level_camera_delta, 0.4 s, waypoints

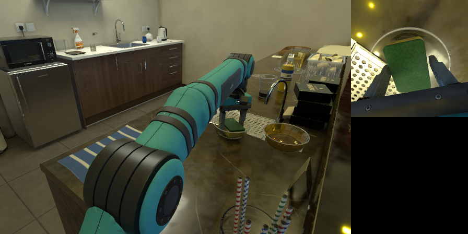R 213 379 709, 0 100 0, -96 0 -28, 71. Camera 424, 0 44 90, 100 0 0

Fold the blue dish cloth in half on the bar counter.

R458442489500513500497
